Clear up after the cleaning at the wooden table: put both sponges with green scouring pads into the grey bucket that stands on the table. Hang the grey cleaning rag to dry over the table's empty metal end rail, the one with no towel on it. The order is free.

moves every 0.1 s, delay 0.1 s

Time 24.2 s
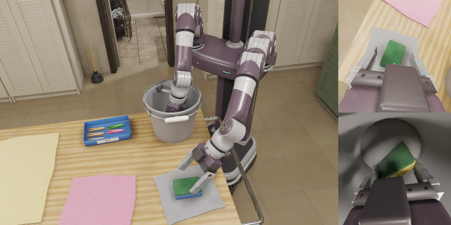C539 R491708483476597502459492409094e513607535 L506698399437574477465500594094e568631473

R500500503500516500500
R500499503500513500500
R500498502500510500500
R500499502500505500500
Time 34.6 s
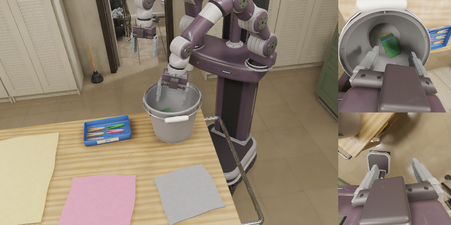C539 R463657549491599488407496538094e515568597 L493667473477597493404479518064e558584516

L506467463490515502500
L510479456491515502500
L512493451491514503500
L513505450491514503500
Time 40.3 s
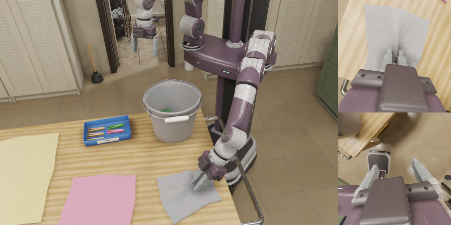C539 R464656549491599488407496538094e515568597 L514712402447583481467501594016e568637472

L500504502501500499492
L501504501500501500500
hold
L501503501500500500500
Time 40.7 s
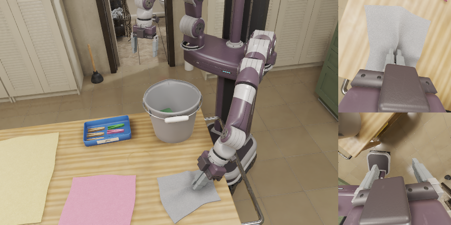C539 R464656549491599488407496538094e515568597 L514712402448583481467501594009e568638472

hold
hold
L502494502501499500500
L505483503501498499500
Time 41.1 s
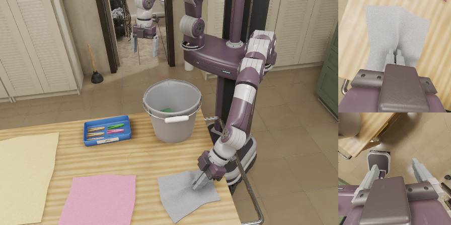C539 R464657549491599489407496538094e515568597 L514712403447583481467500594008e568636473

L507469504500497499500
L508460506500496499500
L509457506501496499500
L509457506501496499500
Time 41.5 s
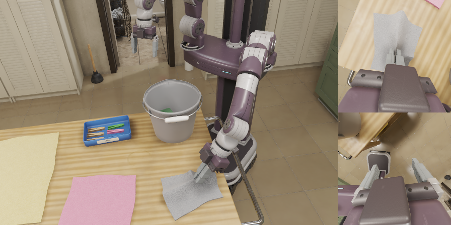C539 R464656549491599489407496538094e515568597 L517699404449584479462500592008e570621476

L511459506502494498500
L514463506503491497500
L516471508503488497500
L518480509504485497500
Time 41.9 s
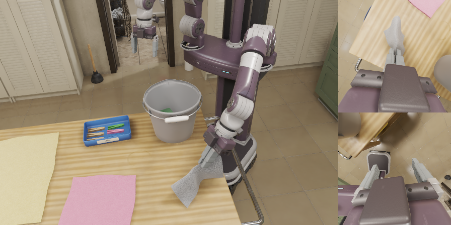C539 R464656549491599489407496538094e515568597 L522683406454586476452499588008e572608481

L518488509505484496500
L518493508505484496500
L518495508505484496500
L519496509505483496500
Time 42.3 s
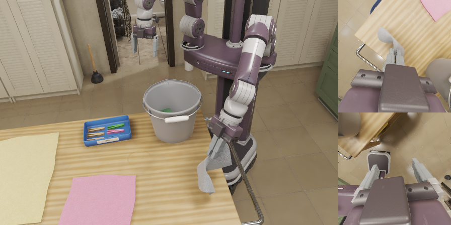C539 R464656549491599489407496538094e515568597 L530678409465589472433497574008e574600486

L519495510505483496500
L519495510505483495500
L519496509505484495500
L519496509504484496500
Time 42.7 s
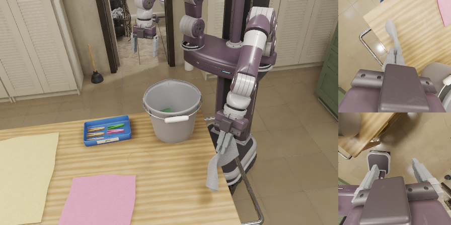C539 R464656549491599489407496538094e515568597 L538677413477593471417497555007e575596489

L519497510505483496500
L519498510505484496500
L518502509505485497500
L517506509506485498500
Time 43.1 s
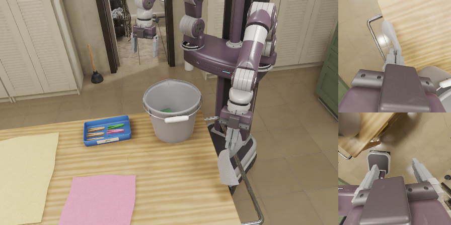C539 R464656549491599489407496538094e515568597 L546676416489596473406498534007e576594491

L517509509506486498500
L516511508506488499500
L515513508506489499500
L515514508505488499500
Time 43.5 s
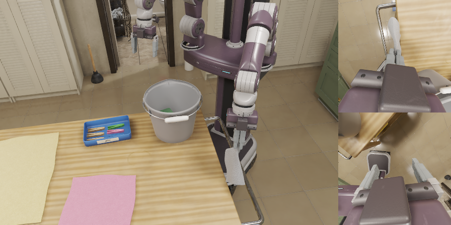C539 R464656549491599489407496538094e515568597 L553681419495598480401498515007e577595489

L515514508505488500495
L515513508506489500500
L515513508506489499500
L513512507505490499500
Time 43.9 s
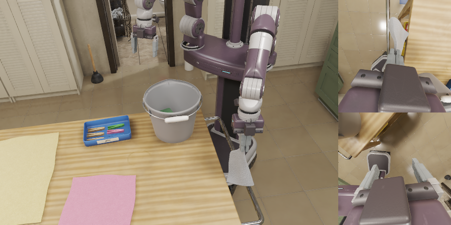C539 R464656549491599489407496538094e515568597 L560688423499599489400499495005e578597487

L510510507504492500500
L507507505502494500500
L504503503
L501499501500499500500
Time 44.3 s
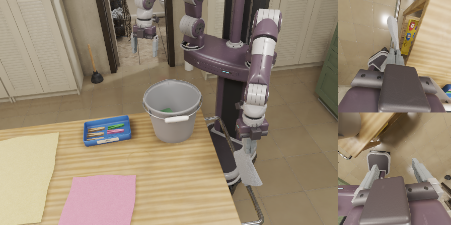C539 R464656549491599489407496538094e515568597 L563691424501600493401500486005e579599486

L500498501
hold
hold
hold
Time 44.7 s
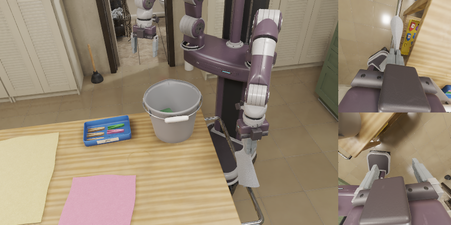C539 R464656549491599489407496538094e515568597 L563691424500600493401500486005e579598486

hold
hold
hold
hold
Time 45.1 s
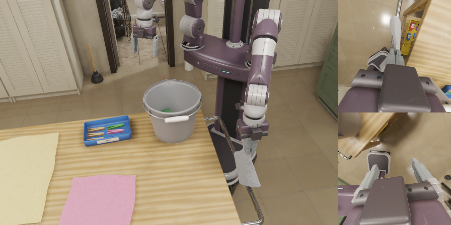C539 R464656549491599489407496538094e515568597 L563691424500600493401499486005e579598486

hold
hold
hold
hold
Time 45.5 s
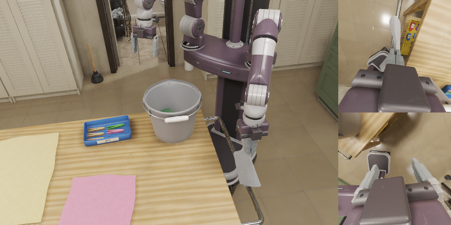C539 R464656549491599489407496538094e515568597 L563691424500600493401499486005e579598486

hold
hold
hold
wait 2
L502496499
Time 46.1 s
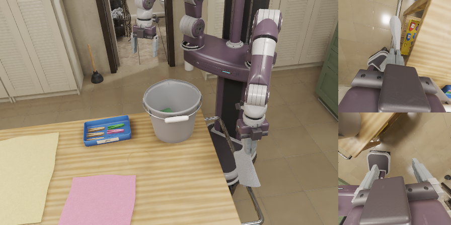C539 R464656549491599489407496538094e515568597 L563691424500600493401500486005e579598486

L505493498501499499500
L507493497
L508495497
L508499496
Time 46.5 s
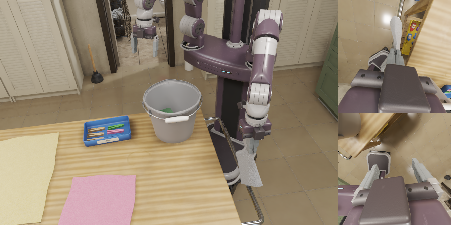C539 R464656549491599489407496538094e515568597 L565689423501600494401500486005e581599485

L507503497
L505507498500500500500
R500499501 L503511499501500500500
L501514500502500500500
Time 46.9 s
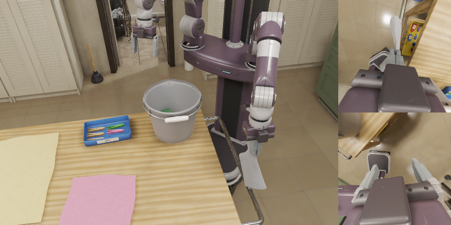C539 R464656549491599489407496538094e515568597 L568693421501600495401501486005e581601483

L500516500502500501500
L499518502503500501500
L498518503504500501500
L497517505504500501500
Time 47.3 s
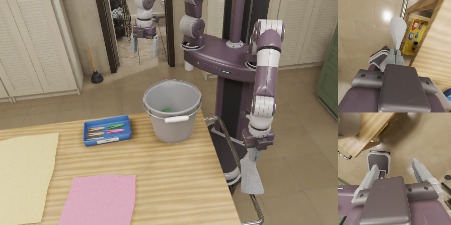C539 R464656549491599489407496538094e515568597 L567700422500600500401500486005e581607479

L496516508504499501500
L495514509504499500500
L496512509504500500500
L497509508504500501500
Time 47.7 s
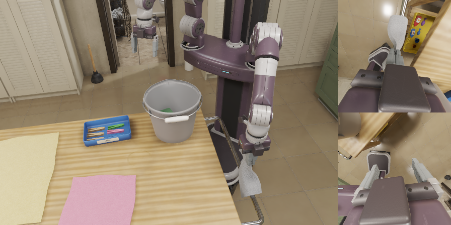C539 R464656549491599489407496538094e515568597 L565707425500600506401501486005e580611477

L498506507
L499503504501500501500
hold
L500499501
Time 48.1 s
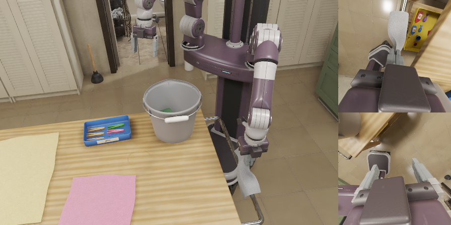C539 R464656549491599489407496538094e515568597 L565709426498600509401500486005e580613477

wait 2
L499500502500500499500
L497502503
L496505504
L496508506
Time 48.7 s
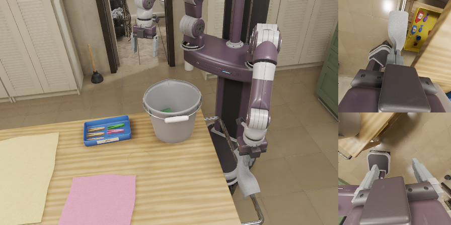C539 R464656549491599489407496538094e515568597 L564710427499600509401501486005e579613477

L497511508499500500500
L498512509497500500500
L499512509495500499500
L499511508493499499500
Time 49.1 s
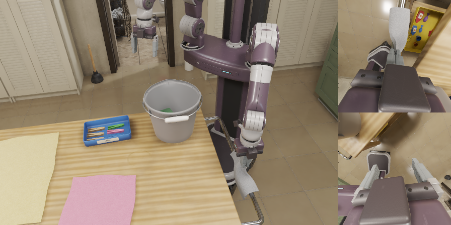C539 R464656549491599489407496538094e515568597 L563716430500600505401501486005e577613478

L500511507492499499500
L500510507490500498500
L500509506489500498500
L501508505490500498500
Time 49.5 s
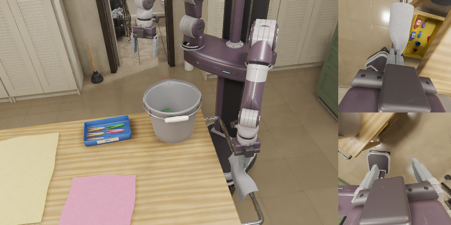C539 R464656549491599489407496538094e515568597 L563721433502600491401501486005e575610481

L501507505491500498500
L501504504492500499500
L501502503495500500500
hold
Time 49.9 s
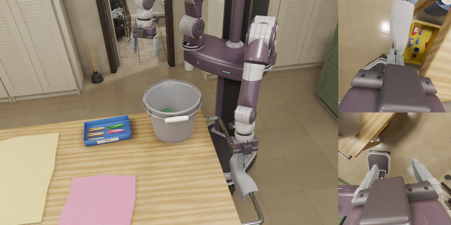C539 R464656549491599489407496538094e515568597 L563723434503598479401500486005e574609483

hold
hold
hold
hold
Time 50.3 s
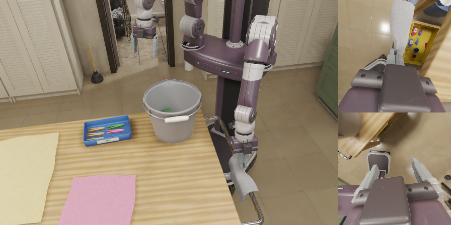C539 R464656549491599489407496538094e515568597 L563723434503598480401500486005e574609483

L502496500503500499500
L503491498506500500500
L504484496510500501500
L506479496512500502500
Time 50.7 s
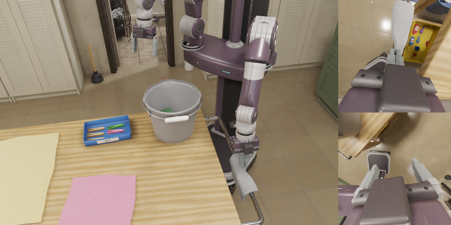C539 R464656549491599489407496538094e515568597 L564720433503599488401501486005e576608482

L506475494512500502500
L508473492510500502500
L508472491507500501500
L509473492
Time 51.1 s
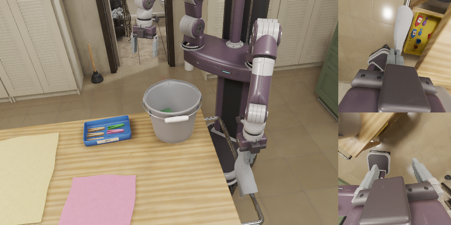C539 R464656549491599489407496538094e515568597 L567709430500600502401500487005e580607480

L508476493501500500500
L507479494
L504484496
L502489497
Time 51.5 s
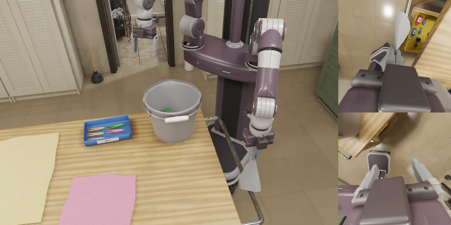C539 R464656549491599489407496538094e515568597 L569700427500600503401500487005e582604481

L501494499
hold
hold
hold
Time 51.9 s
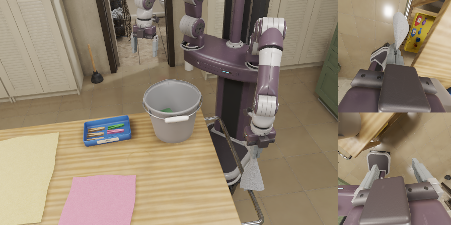C539 R464656549491599489407496538094e515568597 L570699426500600503401501487005e582604481

hold
hold
L499494501498499500500
L498488500496499500500
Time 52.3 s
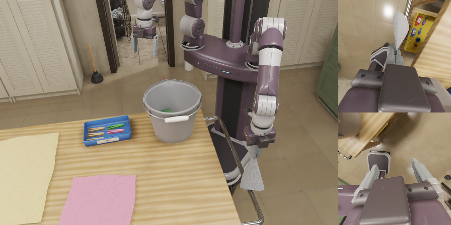C539 R464656549491599489407496538094e515568597 L569698426500600502401500486005e582603482

L495481500495499500500
L494478499495500499500
L493477499495500499500
L493478498495500499500
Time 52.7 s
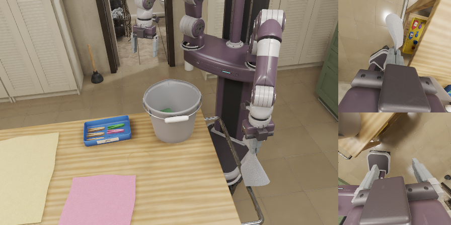C539 R464656549491599489407496538094e515568597 L567689425501600493401500486005e582597486

L493481498495500499500
L494486499496500500500
L497490499
L499494500499500500500
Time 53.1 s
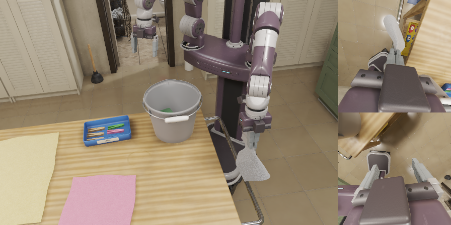C539 R464656549491599489407496538094e515568597 L565684425501599489401500486005e581594489

hold
L500498501
hold
hold
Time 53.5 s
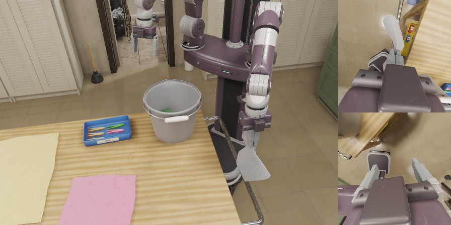C539 R464656549491599489407496538094e515568597 L564683425502599489401500486005e581593490

hold
hold
hold
hold
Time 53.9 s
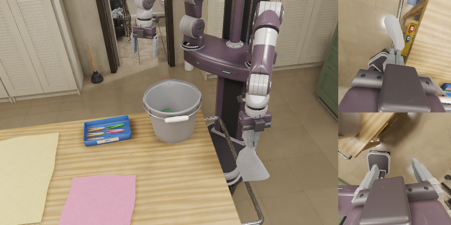C539 R464656549491599489407496538094e515568597 L564683425502599489401500486005e581593490

hold
hold
hold
hold
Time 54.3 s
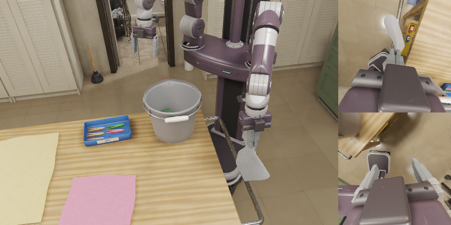C539 R464656549491599489407496538094e515568597 L564683425501599489401500486005e581593490

hold
hold
hold
hold
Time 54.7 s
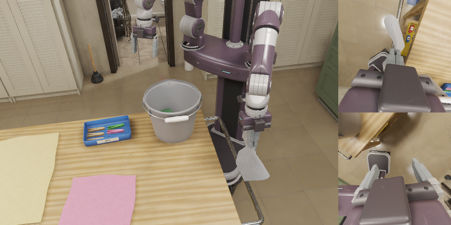C539 R464656549491599489407496538094e515568597 L564683425501599489401500486005e581593490

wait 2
L501502501
L502506501
L502510501
L502513501
